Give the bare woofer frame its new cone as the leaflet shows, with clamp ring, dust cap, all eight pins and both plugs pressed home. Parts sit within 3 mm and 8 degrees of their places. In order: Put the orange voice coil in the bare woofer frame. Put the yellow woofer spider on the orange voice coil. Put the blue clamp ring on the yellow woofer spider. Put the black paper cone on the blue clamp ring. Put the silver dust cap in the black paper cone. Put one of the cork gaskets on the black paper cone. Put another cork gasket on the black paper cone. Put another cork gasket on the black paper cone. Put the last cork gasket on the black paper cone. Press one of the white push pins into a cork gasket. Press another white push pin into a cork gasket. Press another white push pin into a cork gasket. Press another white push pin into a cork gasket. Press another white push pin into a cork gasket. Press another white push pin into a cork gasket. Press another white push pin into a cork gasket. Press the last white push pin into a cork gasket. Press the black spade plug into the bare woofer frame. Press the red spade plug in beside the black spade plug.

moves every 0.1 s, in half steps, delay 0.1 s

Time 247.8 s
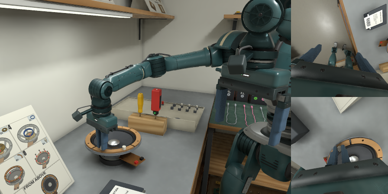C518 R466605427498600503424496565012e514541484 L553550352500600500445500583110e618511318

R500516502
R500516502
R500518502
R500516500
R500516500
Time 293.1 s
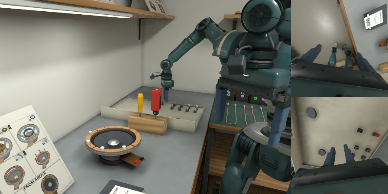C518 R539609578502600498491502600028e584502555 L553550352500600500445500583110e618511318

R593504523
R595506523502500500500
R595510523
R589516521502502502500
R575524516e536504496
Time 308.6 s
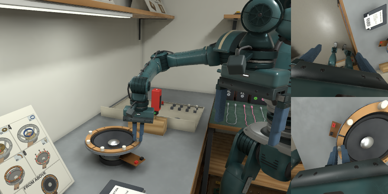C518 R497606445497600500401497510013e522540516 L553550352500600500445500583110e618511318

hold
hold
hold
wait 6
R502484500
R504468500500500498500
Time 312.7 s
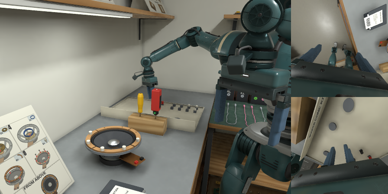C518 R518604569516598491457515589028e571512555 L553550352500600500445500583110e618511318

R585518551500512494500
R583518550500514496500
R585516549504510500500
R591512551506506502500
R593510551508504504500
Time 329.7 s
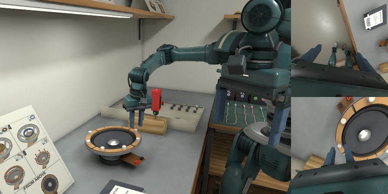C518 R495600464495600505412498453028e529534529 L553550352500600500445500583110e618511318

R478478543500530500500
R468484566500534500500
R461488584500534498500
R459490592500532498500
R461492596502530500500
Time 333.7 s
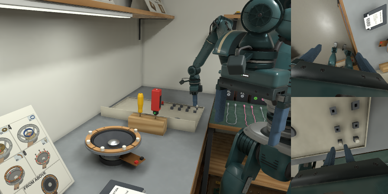C518 R583618582511599496534501594028e602499553 L553550352500600500445500583110e618511318

R500516500
R500506500500500500500
R500502500
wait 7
R502502502
R504504504
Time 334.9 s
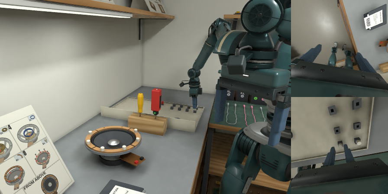C518 R583622582511599496535500594028e601502554 L553550352500600500445500583110e618511318

R504506506500500498500
R504508504
R502510500
R500510500
R498508502
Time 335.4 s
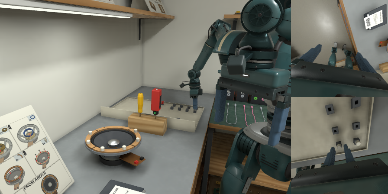C518 R584623582511599496535500594028e601503555 L553550352500600500445500583110e618511318

R498506502
R500504500
hold
hold
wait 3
R500500500500500500472
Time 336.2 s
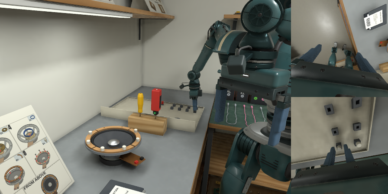C518 R584625583511599496535500594028e600505555 L553550352500600500445500583110e618511318

hold
hold
hold
hold
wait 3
R500488500
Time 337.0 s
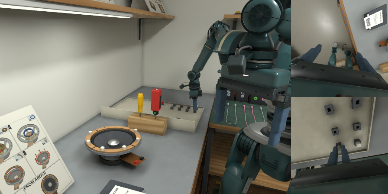C518 R584625583511599496535500594013e600505555 L553550352500600500445500583110e618511318

R498474500
R494464498498500500500
R482462499496500498500
R448476501494498496500
R416494501494498496500
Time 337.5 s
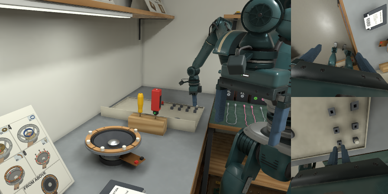C518 R582618582512599495535501594013e601500554 L553550352500600500445500583110e618511318

R402504501496498496500e433520512
R402504501496498498500
R404504497496498498500
R401504493496500498500
R401504491
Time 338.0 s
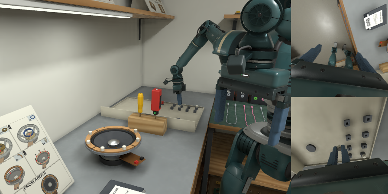C518 R557617582515598490533504594013e585505556 L553550352500600500445500583110e618511318

R403502489496498498500
R405500487496498498500
R403500481496498498500
R404496473
R406490467502500500500
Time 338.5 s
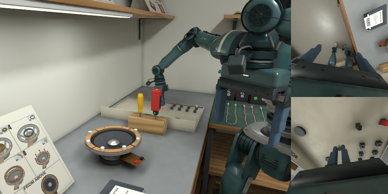C518 R530618579517598486532507594013e568515555 L553550352500600500445500583110e618511318

R412482463504500502500
R416476459504500502500
R417472456
R417470452502500502500
R421468450504500502500
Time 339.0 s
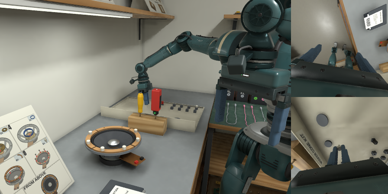C518 R506612568517598489532505595013e556520551 L553550352500600500445500583110e618511318

R427468444
R434472436504500502500
R442478427504498502500
R454480420504498502500
R463482414504498502500
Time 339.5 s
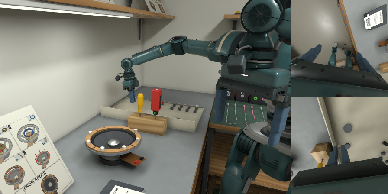C518 R486604551516598492531502595013e548524547 L553550352500600500445500583110e618511318

R473484407504498502500
R481484405504498502500
R485486403504498502500
R487486403
R488488400502498500500
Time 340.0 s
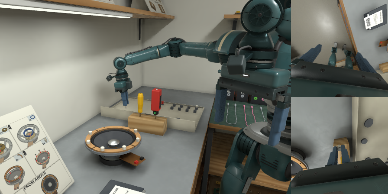C518 R479600526514599497530498595013e543527543 L553550352500600500445500583110e618511318

R492490400504498500500
R497492402
R501494402
R504494400500498500500
R509494401502498502500
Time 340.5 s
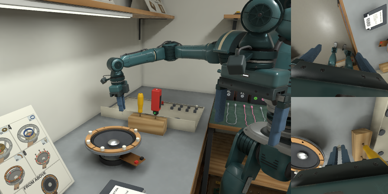C518 R478597499514599500529496596013e535531535 L553550352500600500445500583110e618511318

R509492409
R510494423502500500500
R507508452e481504475
R505522476
R502520492500500500500
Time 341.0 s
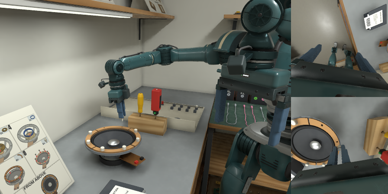C518 R480596477513599502528494596013e527534527 L553550352500600500445500583110e618511318

R500514500
hold
hold
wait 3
R500504500500500502500
R498508502500500506500
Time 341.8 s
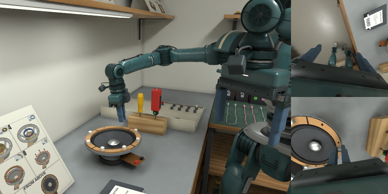C518 R480599476513599502528494596013e527535526 L553550352500600500445500583110e618511318

R498510502
R498510502
hold
hold
hold
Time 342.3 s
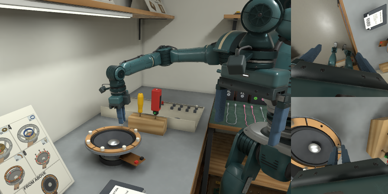C518 R480602476511599502528495596013e527535526 L553550352500600500445500583110e618511318

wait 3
R500502498
hold
R500504500
R500506500
R500506500
R500504500
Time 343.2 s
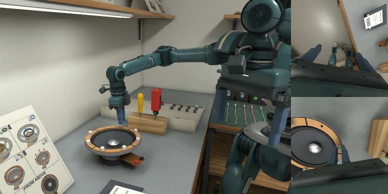C518 R480602476511599502528495596013e527536526 L553550352500600500445500583110e618511318

R500504500
R500506500
R500508500
R500508500
R500508500
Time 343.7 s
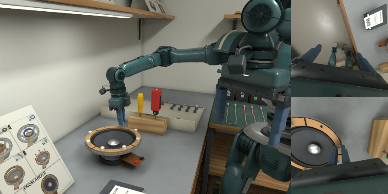C518 R480603476511599502528495596013e527536526 L553550352500600500445500583110e618511318

R500508500
R500508500
R500510500
R500510500
R500512500
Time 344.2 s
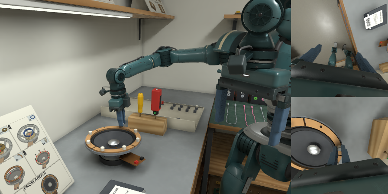C518 R480605476511599502528495596013e527536526 L553550352500600500445500583110e618511318

R500514500
R500514500
R500516500
R500516500
R500514502
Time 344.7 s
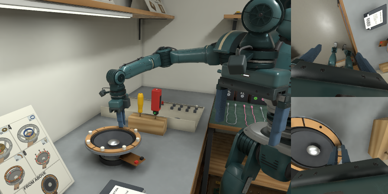C518 R480606476511599502528495596012e527537526 L553550352500600500445500583110e618511318

R500514502
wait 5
R500510500
R500506500
R500504500
R500500500
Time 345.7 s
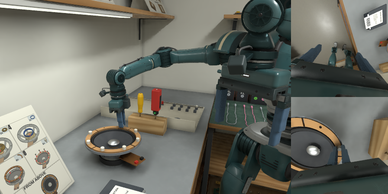C518 R480606476511599502528495596012e527537526 L553550352500600500445500583110e618511318

R500498500
R500496502
hold
hold
R500494502
hold
hold
R500494502502500500500
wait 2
R500500500500500500500
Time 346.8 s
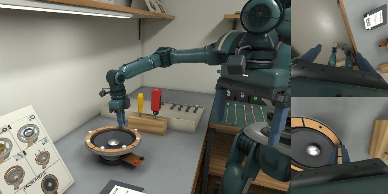C518 R480606476511599502528495596012e527537526 L553550352500600500445500583110e618511318

hold
hold
hold
R502500500500500500515
hold
R500500500
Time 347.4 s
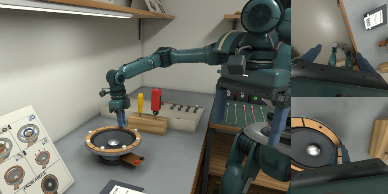C518 R480606476511599502528495596018e527537526 L553550352500600500445500583110e618511318

hold
hold
hold
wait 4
R500486500
R500472502
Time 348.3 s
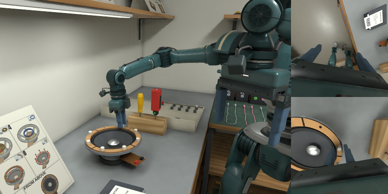C518 R480606476511599502528495596027e527537526 L553550352500600500445500583110e618511318

R497462510
R493460524500502500500
R489472553498504498500
R484488579
R485498595498504498500
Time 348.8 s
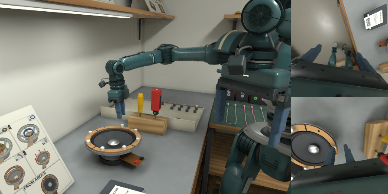C518 R478597484511599501530496595027e529534529 L553550352500600500445500583110e618511318

R489498597498504500500
R497500598496502500500
R506504600
R510508602498502498500
R512508602498502498500
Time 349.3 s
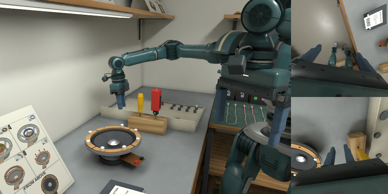C518 R477597512512599498532498595027e538530539 L553550352500600500445500583110e618511318

R515508599496500498500
R521508599
R535512592498500500500
R547516584498502500500
R556520577
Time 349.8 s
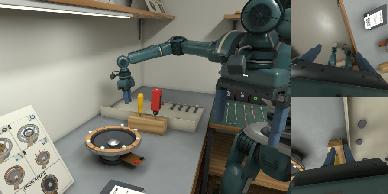C518 R484600538513599495532501595027e547524546 L553550352500600500445500583110e618511318

R564524571498500498500e545478524
R568530566
R570534562
R573536558
R577536552498502500500
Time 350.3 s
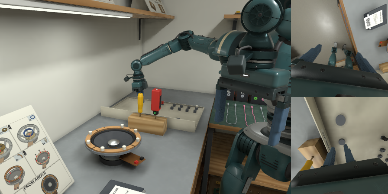C518 R502608557514599494533502594027e558518552 L553550352500600500445500583110e618511318

R579536550
R583534548498500498500
R585532545
R585530545
R587522545498500500500e543498512
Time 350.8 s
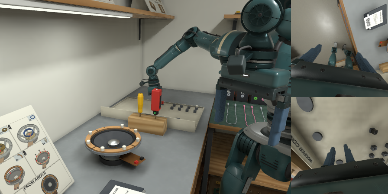C518 R524618571514599492533503594027e568513555 L553550352500600500445500583110e618511318

R589514545
R591506545500502500500
R593500543
R592492541502500500500
R592488539
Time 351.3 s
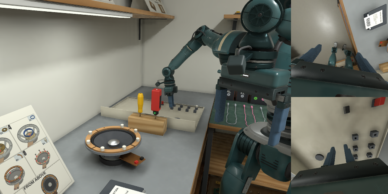C518 R549620583514599491534504594027e581511557 L553550352500600500445500583110e618511318

R594488535502500502500
R596490533504500502500
R596490531
R592490529502502500500
R588488525504502502500
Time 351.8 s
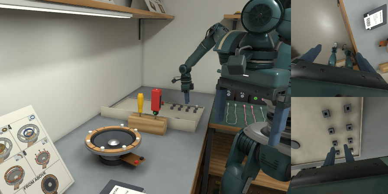C518 R575617592513599494534502594027e599508556 L553550352500600500445500583110e618511318

R577490520
R549506513502500500500
R522522507502500500500
R504524502
R500516500
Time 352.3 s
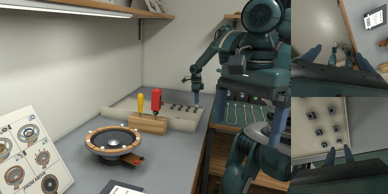C518 R590619596511599496535500594027e610509554 L553550352500600500445500583110e618511318

hold
hold
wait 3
R500502500
R500506500
R502510500
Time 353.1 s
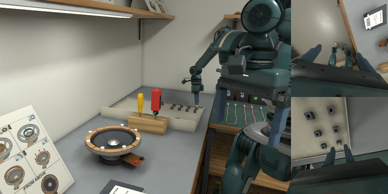C518 R589620596512599496535500594027e610510555 L553550352500600500445500583110e618511318

R502512502
R500512502
R498512500e492504502
R500512498
R502510498
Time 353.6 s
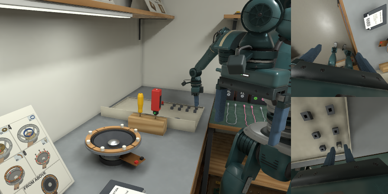C518 R589624596512599496535500594027e609513555 L553550352500600500445500583110e618511318

hold
R500502500
hold
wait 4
R500500500500500500472
hold
